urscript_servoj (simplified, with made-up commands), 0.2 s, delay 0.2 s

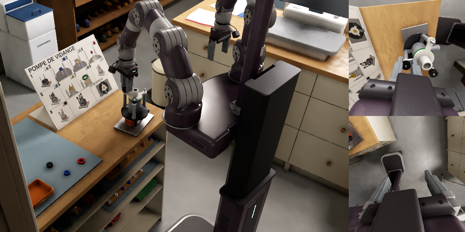R joints 29 -8 29 126 0 33 -29, 279 -308 310, 0 0 -100, 0 -100 0, 94. L joints -18 41 25 78 0 35 -77, 496 43 180, 2 0 -100, -100 9 -2, 24. Torso joints 888. Base. Camera -577 998 1159, 50 -61 -62, -74 -67 6
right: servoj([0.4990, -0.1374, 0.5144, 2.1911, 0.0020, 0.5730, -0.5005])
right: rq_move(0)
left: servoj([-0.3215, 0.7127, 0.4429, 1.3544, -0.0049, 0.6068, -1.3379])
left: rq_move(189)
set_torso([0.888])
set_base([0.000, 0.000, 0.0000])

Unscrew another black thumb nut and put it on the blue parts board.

right: servoj([0.5009, -0.1410, 0.5141, 2.1946, 0.0025, 0.5729, -0.5030])
left: servoj([-0.3205, 0.7137, 0.4443, 1.3543, -0.0009, 0.6309, -0.4227])
left: rq_move(255)
set_base([0.000, 0.000, -0.0003])
